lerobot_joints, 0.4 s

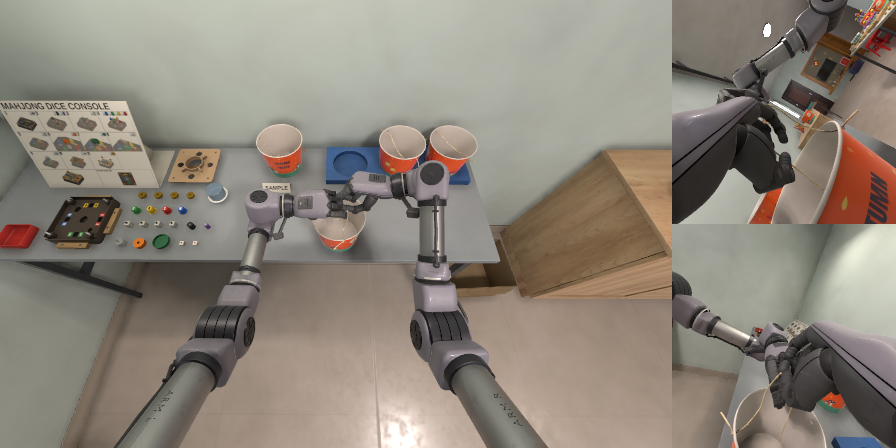R joints 36 -4 83 67 -96 -43, 566 -18 1033, -17 56 -81, 31 81 50, 0, tips 14 42 108, 21 48 109, 5 45 63, -12 43 56, -28 40 51. L joints 37 -2 41 -97 83 55, 592 -13 968, 29 -71 -64, 27 70 -66, 4, tips 15 -33 109, 22 -60 110, 5 -43 74, -11 -40 66, -27 -38 60. Torso joints 501. Base. Head 0 62. Camera 224 0 1596, 47 0 -88, 0 -100 0
{"right_j1.pos": 36.0, "right_j2.pos": -3.9, "right_j3.pos": 82.5, "right_j4.pos": 67.0, "right_j5.pos": -96.5, "right_j6.pos": -42.6, "right_grip.pos": 0, "right_thumb_x.pos": 13.7, "right_thumb_y.pos": 42.4, "right_thumb_z.pos": 107.8, "right_index_x.pos": 21.0, "right_index_y.pos": 48.4, "right_index_z.pos": 109.1, "right_middle_x.pos": 5.0, "right_middle_y.pos": 44.7, "right_middle_z.pos": 62.6, "right_ring_x.pos": -11.8, "right_ring_y.pos": 42.9, "right_ring_z.pos": 55.7, "right_little_x.pos": -27.7, "right_little_y.pos": 40.1, "right_little_z.pos": 50.8, "left_j1.pos": 36.7, "left_j2.pos": -1.7, "left_j3.pos": 40.8, "left_j4.pos": -96.9, "left_j5.pos": 83.5, "left_j6.pos": 54.6, "left_grip.pos": 4, "left_thumb_x.pos": 15.4, "left_thumb_y.pos": -32.5, "left_thumb_z.pos": 108.8, "left_index_x.pos": 22.1, "left_index_y.pos": -60.2, "left_index_z.pos": 109.6, "left_middle_x.pos": 5.0, "left_middle_y.pos": -43.2, "left_middle_z.pos": 74.1, "left_ring_x.pos": -11.3, "left_ring_y.pos": -40.0, "left_ring_z.pos": 66.1, "left_little_x.pos": -27.1, "left_little_y.pos": -37.8, "left_little_z.pos": 59.8, "t1.pos": 501.4, "forward.pos": 0.0, "left.pos": 0.0, "turn_left.pos": 0.0, "pan.pos": 0.1, "tilt.pos": 62.1}

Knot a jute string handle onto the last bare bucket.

{"right_j1.pos": 35.9, "right_j2.pos": -5.3, "right_j3.pos": 82.2, "right_j4.pos": 65.6, "right_j5.pos": -96.1, "right_j6.pos": -43.0, "right_grip.pos": 0, "right_thumb_x.pos": 17.0, "right_thumb_y.pos": 50.9, "right_thumb_z.pos": 103.3, "right_index_x.pos": 20.0, "right_index_y.pos": 41.0, "right_index_z.pos": 104.1, "right_middle_x.pos": 5.0, "right_middle_y.pos": 44.7, "right_middle_z.pos": 63.0, "right_ring_x.pos": -11.6, "right_ring_y.pos": 42.4, "right_ring_z.pos": 55.9, "right_little_x.pos": -27.3, "right_little_y.pos": 39.4, "right_little_z.pos": 51.5, "left_j1.pos": 29.0, "left_j2.pos": -1.2, "left_j3.pos": 49.1, "left_j4.pos": -88.9, "left_j5.pos": 79.1, "left_j6.pos": 40.7, "left_grip.pos": 5, "left_thumb_x.pos": 15.2, "left_thumb_y.pos": -32.0, "left_thumb_z.pos": 109.3, "left_index_x.pos": 22.4, "left_index_y.pos": -60.1, "left_index_z.pos": 109.6, "left_middle_x.pos": 5.0, "left_middle_y.pos": -43.2, "left_middle_z.pos": 74.2, "left_ring_x.pos": -11.5, "left_ring_y.pos": -39.9, "left_ring_z.pos": 66.2, "left_little_x.pos": -27.3, "left_little_y.pos": -37.3, "left_little_z.pos": 60.0, "t1.pos": 501.4, "forward.pos": 0.0, "left.pos": 0.0, "turn_left.pos": 0.0, "pan.pos": 0.1, "tilt.pos": 62.1}
